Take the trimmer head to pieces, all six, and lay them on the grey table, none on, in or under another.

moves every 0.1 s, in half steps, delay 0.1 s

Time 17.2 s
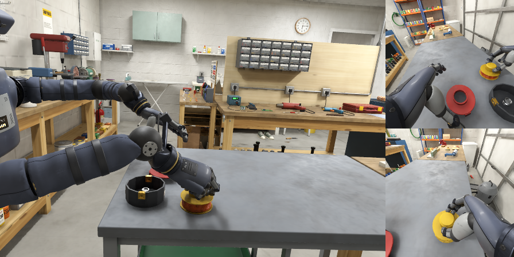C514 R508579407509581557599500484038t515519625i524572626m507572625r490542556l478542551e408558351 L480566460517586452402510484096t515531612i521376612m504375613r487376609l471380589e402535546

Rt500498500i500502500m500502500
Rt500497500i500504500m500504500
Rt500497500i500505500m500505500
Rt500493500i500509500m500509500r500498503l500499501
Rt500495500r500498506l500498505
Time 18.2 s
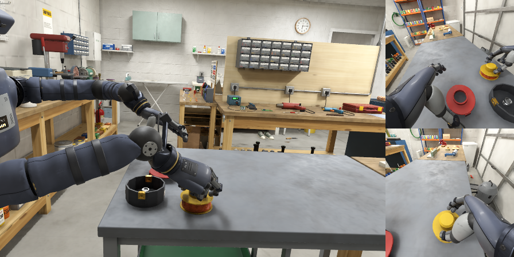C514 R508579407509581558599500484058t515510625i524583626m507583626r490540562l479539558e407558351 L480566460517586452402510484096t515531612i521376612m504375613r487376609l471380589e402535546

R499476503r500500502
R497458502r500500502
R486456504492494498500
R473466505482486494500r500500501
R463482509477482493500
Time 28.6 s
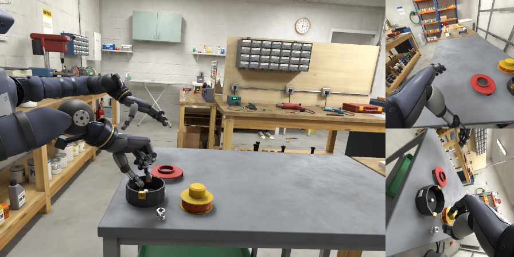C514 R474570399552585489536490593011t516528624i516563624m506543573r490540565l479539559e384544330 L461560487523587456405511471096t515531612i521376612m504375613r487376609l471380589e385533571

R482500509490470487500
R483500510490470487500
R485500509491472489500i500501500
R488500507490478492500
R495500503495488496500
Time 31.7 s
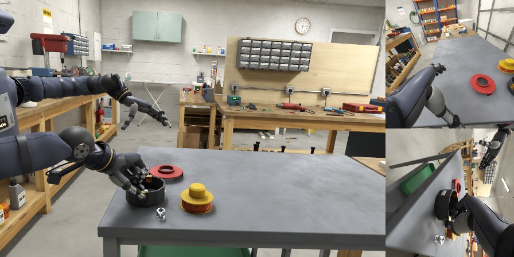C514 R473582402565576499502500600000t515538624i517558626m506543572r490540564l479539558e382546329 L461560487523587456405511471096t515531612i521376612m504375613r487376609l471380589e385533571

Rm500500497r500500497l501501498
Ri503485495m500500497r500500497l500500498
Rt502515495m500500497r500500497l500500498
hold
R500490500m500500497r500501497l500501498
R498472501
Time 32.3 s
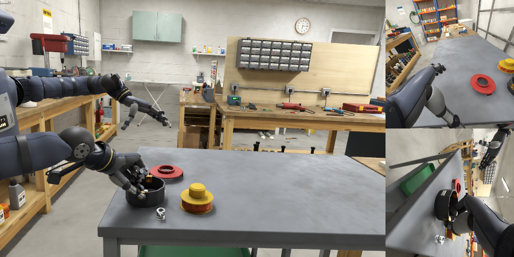C514 R473582402565576499502500600000t515538624i517557626m506544567r490540559l479540554e382546329 L461560487523587456405511471096t515531612i521376612m504375613r487376609l471380589e385533571

R502458503m500500497l500501498
R506452506499498498500
R521466520i501485494m500501498r499501499l500501498e531502516
R547490539500498500500e560516536
R568508557500496500500e576526552
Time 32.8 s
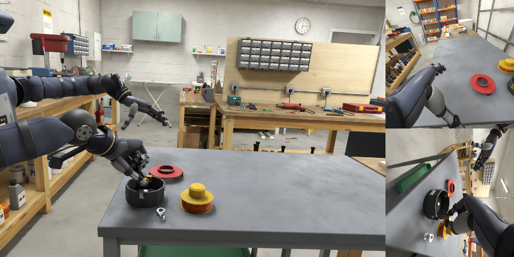C514 R475573404566575499501500600000t515538624i517557626m506544563r490541557l478541552e385546330 L460560487523587456405511471096t515531612i521376612m504375613r487376609l471380589e385533571

R574518567500496500500t503515495r500502499e581526563
R574518567500496500500
R574518567
R573518566499498498500
R576518566499496498500
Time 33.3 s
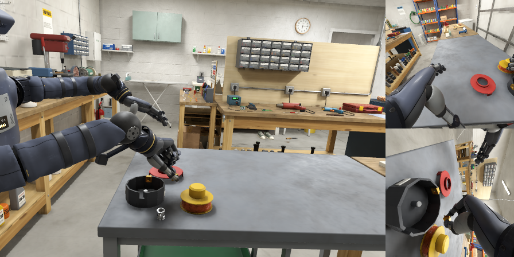C514 R495577421565576502498500600000t515538624i516557626m506545563r490543556l478542550e406553347 L461560487523587456405511471096t515531612i521376612m504375613r487376609l471380589e385533571

R569524559
R552538546501498497500
R531544528
R512538509
R503524501
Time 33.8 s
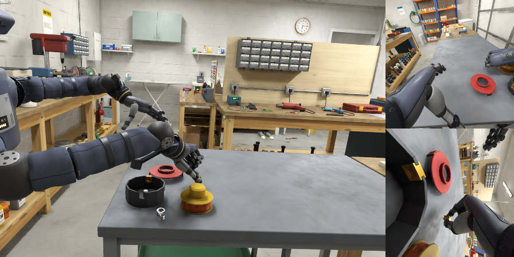C514 R510585435565576503495500600000t515538624i516557626m506545563r490543556l478542550e418557366 L461560487523587456405511471096t515531612i521376612m504375613r487376609l471380589e385533571

R499510498500500500500
hold
hold
R500500500
Rt501508498i501493498
Rt500501500i500499500
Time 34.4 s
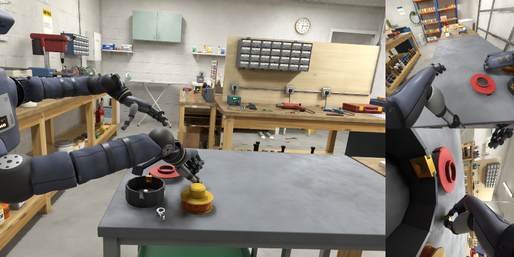C514 R511589435565576503495500600000t515538624i516557626m506545563r490543556l478542550e418559366 L461560487523587456405511471096t515531612i521376612m504375613r487376609l471380589e385533571

R500500500t500499500i500501500
Rt500497500i500502500
R500500500t500496499i499503499
Rt500492499i499508499m500500502r500499502l500499501
Rt500492500i499508500m500497504r500496503l501498505
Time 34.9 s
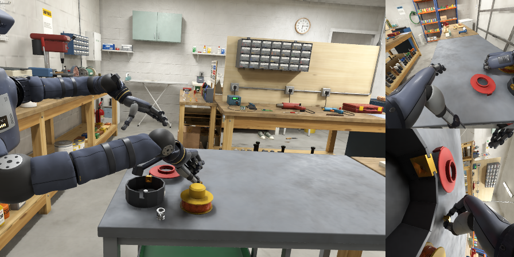C514 R511589435565576503495500600003t515534625i516560626m506545563r490543556l478542550e418559366 L461560487523587456405511471096t515531612i521376612m504375613r487376609l471380589e385533571

Rm500499507r500499505l500499504
Ri500502500m500500504r500499504l501498504
Rm500500503r500501505l501499504
Rm500500502l501499504
Rm500500502r500501503
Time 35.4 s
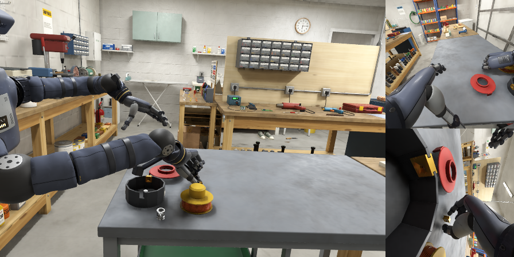C514 R511589435565576503495500600014t515527625i515568625m507543569r490541562l479539556e418559366 L461560487523587456405511471096t515531612i521376612m504375613r487376609l471380589e385533571

Rm500500502r500500502
Rm500500502l500500501
R500488500m500500502r500499501
R500466500m500500502r500499501
R493448497e504472491
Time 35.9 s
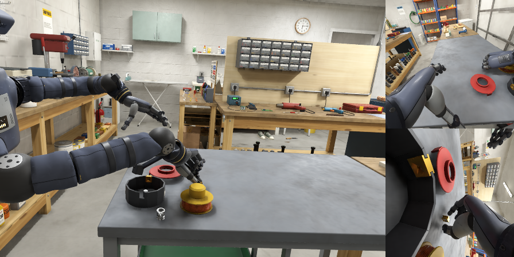C514 R511587435565576503495500600014t515526625i515568625m507543572r490541566l479539560e418558366 L461560487523587456405511471096t515531612i521376612m504375613r487376609l471380589e385533571

R483438496m500501502e498468482
R464442491500502500500e490472469
R439456488
R415472484500504500500
R402482482500506500500
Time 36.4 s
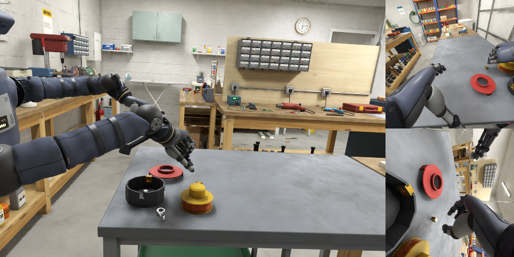C514 R501573433566575502496500600014t515526625i515568625m507543574r490540566l479539560e415552359 L461561487523587455405510471096t515531612i521376612m504375613r487376609l471380589e385533571

R400490482
R402494482501504502500
R411494482501504502500
R424496483499504503500
R446496488
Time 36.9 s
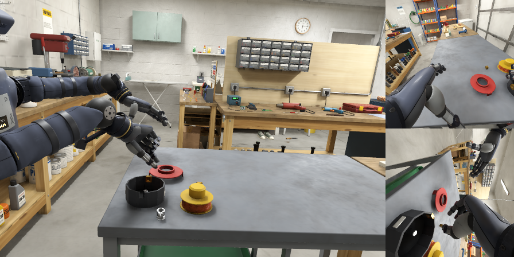C514 R473570428566575499501500600014t515526625i515568625m507543574r490540566l479539560e400549340 L460560487523586455405511471096t515531612i521376612m504375613r487376609l471380589e385533571

R475500494
hold
R503502501500500500500
R501500502
hold
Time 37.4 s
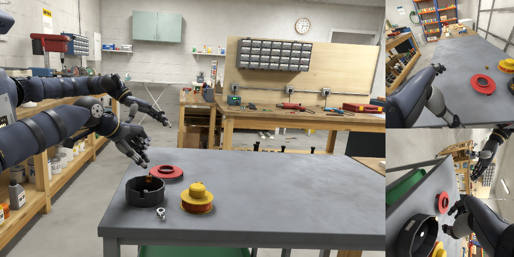C514 R470570427565576499502500600014t515526625i515568625m507543574r490540566l479539560e398549339 L461560487523587456405510471096t515531612i521376612m504375613r487376609l471380589e385533571

R503508501
R514524501
R519536500
R515538502
R508538502
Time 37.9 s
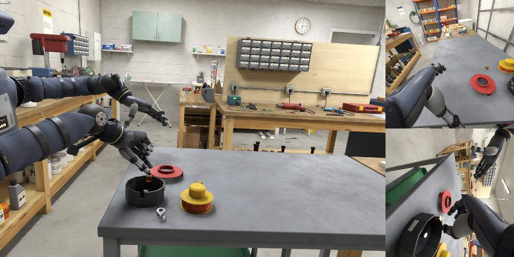C514 R473576427565576499502500600014t515526625i515568625m507543574r490540566l479539560e398550340 L461560487523587456405511471096t515531612i521376612m504375613r487376609l471380589e385533571

R503534501
R500524500e496502498
R500510500e499496498
hold
hold
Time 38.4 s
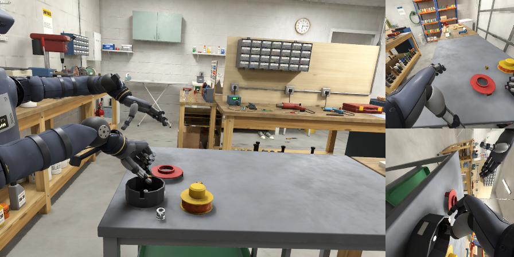C514 R473582427565576499502500600014t515526625i515568625m507543574r490540566l479539560e398552340 L461560487523587456405510471096t515531612i521376612m504375613r487376609l471380589e385533571

hold
Rt500506500i500495500
hold
Rt500506500i500495500
Rt500505500i500495500
Rt500505500i501495500
Rt500505500i501495500
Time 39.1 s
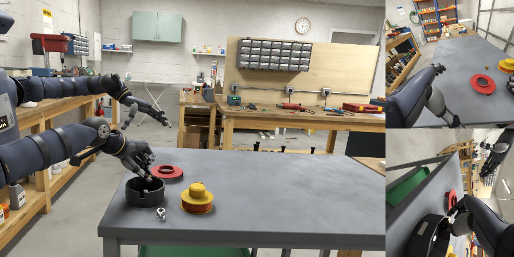C514 R474582427565576499501500600004t515533625i515562626m507543574r490540566l479539560e398552340 L461560487523587456405511471096t515531612i521376612m504375613r487376609l471380589e385533571

Rt500502500i501495500
Rt500500499
Rt501507498i501495498m500500499r500500499
Rt501513496i501490496m500500497r500500497l500500498
Rt502517494i502487494l501500497
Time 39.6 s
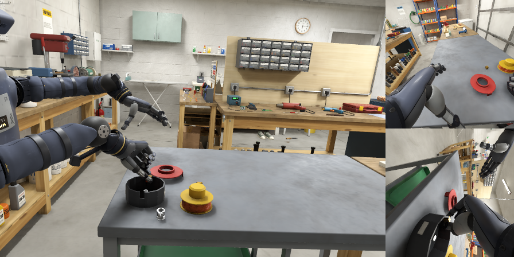C514 R474582427565576499501500600000t515536625i516557626m507544574r490540566l479539560e398552340 L461560487523587456405511471096t515531612i521376612m504375613r487376609l471380589e385533571

Rm500500497r500500497
Rm500500497r500500497l501501497
Rt501514495i502486495m500500497r500500497
R498490501m500500497r500500497l500500498
R498472501m500500497r500500497l500500498
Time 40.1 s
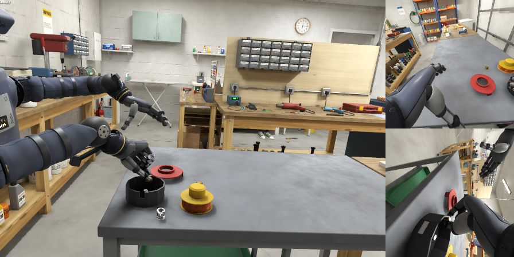C514 R474582427565576499502500600000t515538624i516557625m507544569r490540561l479540555e398552340 L461560487523587456405511471096t515531612i521376612m504375613r487376609l471380589e385533571

R500460500
R504456502m500500497r500501498l500501498
R523468514
R548490529500496500500m500500497r500501498l500501498
R566508542500492500500
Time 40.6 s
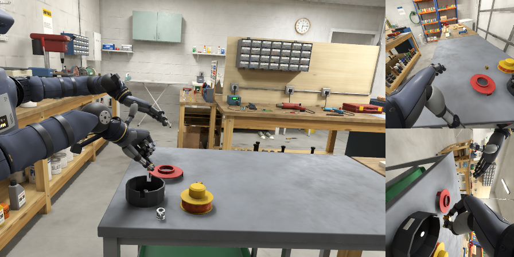C514 R475573428566576499501500600000t515538624i516557625m507544565r490541558l479540552e401550342 L460560487523587456405511471096t515531612i521376612m504375613r487376609l471380589e385533571

R575518550500492500500
R578520555500492500500m500501499r499502499l500501499
R580518554500492500500
R580518554501492497500
R580520554501492497500e545502585
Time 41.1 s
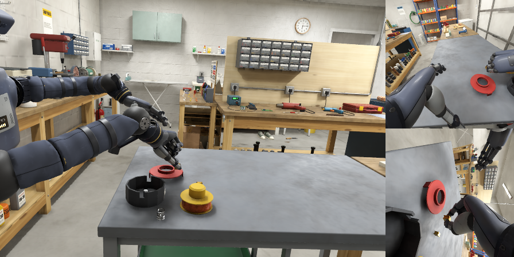C514 R496577442564576504494500600000t515538624i516557625m507545563r490542556l478542551e415554360 L461560487523587456405511471096t515531612i521376612m504375613r487376609l471380589e385533571

R570526546501492497500e536500579
R550538532499494498500
R528542518
R510536505
R503522501502500499500
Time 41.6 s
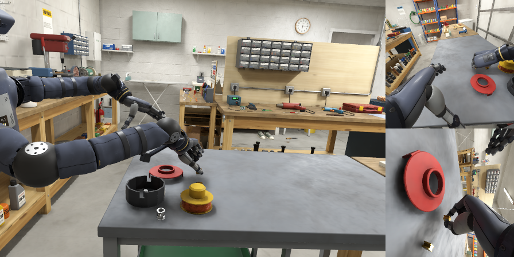C514 R512586453564576508488500599000t515538624i516557625m507545563r490543556l478542550e424556378 L461560487523587456405511471096t515531612i521376612m504375613r487376609l471380589e385533571

hold
R498500501
hold
hold
Rt501507498i501493498
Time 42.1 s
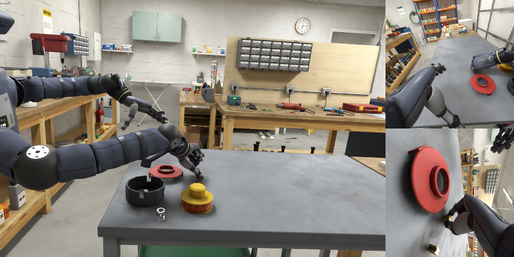C514 R512589453565576508488500599000t515538624i516557625m507545563r490543556l478542550e423558379 L461560487523587456405511471096t515531612i521376612m504375613r487376609l471380589e385533571

Rt500499500i500499500
R500500500t500498500i500501500
Rt500497500i500502500
Rt500497500i499504500
Rt500492500i499508500m500500502r500499502l500499501
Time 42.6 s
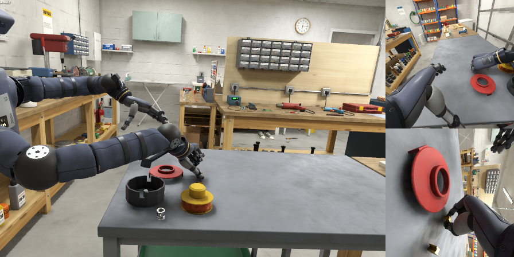C514 R512589453565576508488500599002t514535624i516559626m507545563r490543556l478542550e423558379 L461560487523587456405511471096t515531612i521376612m504375613r487376609l471380589e385533571

Rt500485500i499515500m500497504r500498506l501498505
Rt501484500i500515500m499500505r500498506l500499504
Rm499500506r500497504l501498504
Rm500500506r500500504l501499504
Rm500500505l501499504
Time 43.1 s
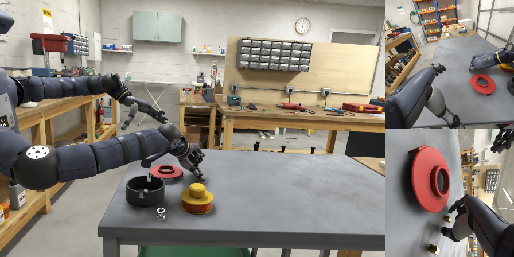C514 R512589453565576508488500599027t515518624i515576626m506544568r490540562l478540555e423558379 L461560487523587456405511471096t515531612i521376612m504375613r487376609l471380589e385533571

Rt500499500m500500504r500501503
hold
Rl500500501
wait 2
R498488501
R498466501
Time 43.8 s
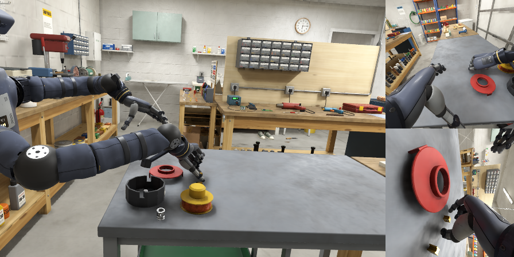C514 R512589453565576508488500599030t515516624i515577626m506544574r490540566l479539559e423558379 L461560487523587456405511471096t515531612i521376612m504375613r487376609l471380589e385533571

R496446500
R490438499
R477432497
R459428495
R451428493
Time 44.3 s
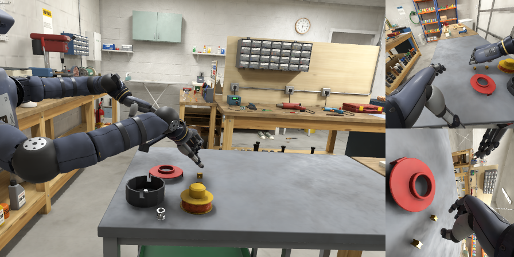C514 R508573453565576508488500599030t515516624i515577626m506544574r490540566l479539560e423551374 L461560487523587456405510471096t515531612i521376612m504375613r487376609l471380589e385533571

R453436492e490470464
R466454495
R485480498
hold
hold
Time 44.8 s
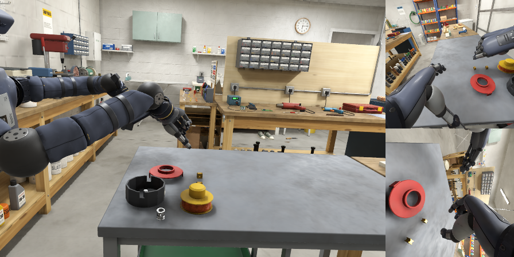C514 R499561451565575508488500599030t515516624i515577626m506544574r490540566l479539560e422546369 L460560487523586456405511471096t515531612i521376612m504375613r487376609l471380589e385533571

hold
R498500501
hold
hold
hold
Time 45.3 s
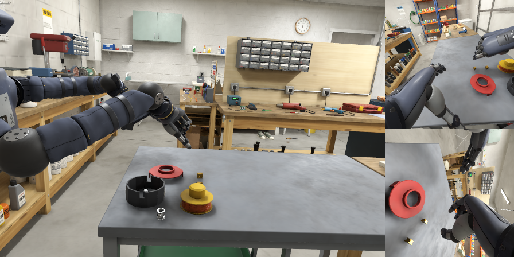C514 R499561451565576508488500599030t515516624i515577626m506544574r490540566l479539560e422546369 L461560487523587456405511471096t515531612i521376612m504375613r487376609l471380589e385533571

hold
hold
hold
hold
hold
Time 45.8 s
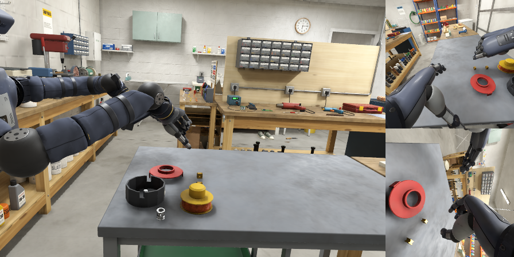C514 R499562451565576508488500599030t515516624i515577626m506544574r490540566l479539560e422546369 L461560487523587456405511471096t515531612i521376612m504375613r487376609l471380589e385533571

hold
hold
hold
hold
hold
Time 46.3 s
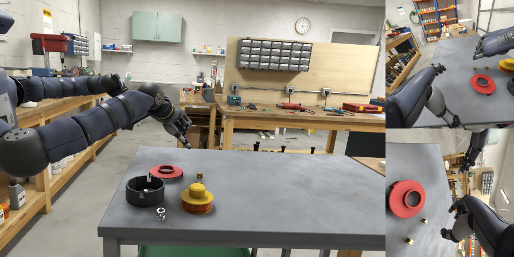C514 R499562451565576508488500599030t515516624i515577626m506544574r490540566l479539560e422546369 L461560487523587456405511471096t515531612i521376612m504375613r487376609l471380589e385533571

done
